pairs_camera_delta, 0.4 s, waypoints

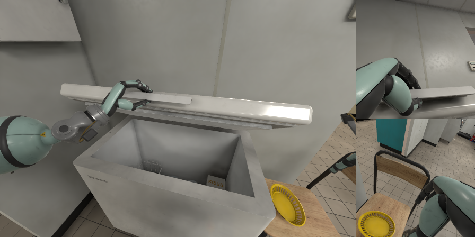R 541 174 403, -1 68 73, 96 21 -18, 40, tips 15 9 124, 15 84 126, 6 43 74, -10 40 66. L -99 -71 417, 81 -1 58, -2 100 4, 13, tips 14 -36 122, 21 -64 125, 4 -64 125, -13 -65 122. Camera 1296, 0 -86 -52

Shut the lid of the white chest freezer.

R: position x=+0 y=+0 z=+0 thumb thumb_x=+0 thumb_y=+0 thumb_z=+0 index index_x=+0 index_y=+1 index_z=+0 middle middle_x=+0 middle_y=+1 middle_z=-1 ring ring_x=+0 ring_y=+1 ring_z=+0 | L: position x=-13 y=+97 z=-2 rotation rx=+7.6 ry=+1.5 rz=-0.5 grip=-13 thumb thumb_x=+9 thumb_y=-29 thumb_z=-15 index index_x=-1 index_y=+21 index_z=-8 middle middle_x=+0 middle_y=+11 middle_z=-4 ring ring_x=+0 ring_y=+5 ring_z=-2
